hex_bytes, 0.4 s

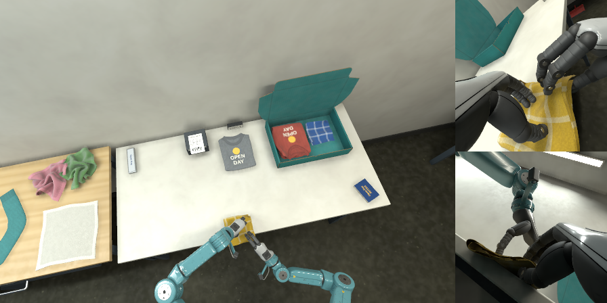R 30 1320 166, -60 31 74, -20 -95 24, 12, tips 16 32 123, 21 59 124, 4 60 124. L -15 1328 197, 0 100 0, -62 0 -78, 44, tips 15 -18 124, 21 -76 125, 4 -77 125. Base. Camera 1344, -5 90 42, 100 5 0

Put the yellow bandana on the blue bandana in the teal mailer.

7FD7C0802800800800FFF7FA7DC81B8048048107FE7FD8098008008008008008008AF800800800800800800800800800800800800
